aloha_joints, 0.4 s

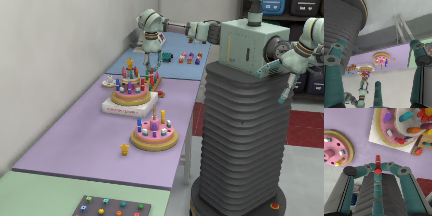R joints 98 54 -78 117 -126 131 -6, 421 -267 246, 0 -1 -100, -92 -38 0, 11, tips 0 -14 146, 12 7 146, -11 6 146. L joints 21 102 6 117 -86 107 51, 324 380 341, 17 -39 -91, 61 76 -21, 142, tips 0 82 147, 71 -41 147, -71 -41 147. Torso joints 330. Base. Camera 1384 1116 831, -54 -73 -43, -80 59 1
[0.368, 1.780, 0.101, 2.041, -1.493, 1.861, 0.887, 1.00, 0.000, 0.082, 0.147, 0.071, -0.041, 0.147, -0.071, -0.041, 0.147, 1.703, 0.944, -1.369, 2.035, -2.193, 2.284, -0.099, 0.08, 0.000, -0.014, 0.146, 0.012, 0.007, 0.146, -0.011, 0.006, 0.146, 0.330, 0.000, 0.000, 0.000]

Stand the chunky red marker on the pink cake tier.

[0.375, 1.778, 0.097, 2.041, -1.494, 1.863, 0.886, 1.00, 0.000, 0.082, 0.147, 0.071, -0.041, 0.147, -0.071, -0.041, 0.147, 1.681, 0.528, -1.373, 1.793, -2.234, 2.249, 0.090, 0.00, 0.000, -0.002, 0.139, -0.004, -0.003, 0.136, 0.006, -0.003, 0.135, 0.330, 0.000, 0.000, 0.000]
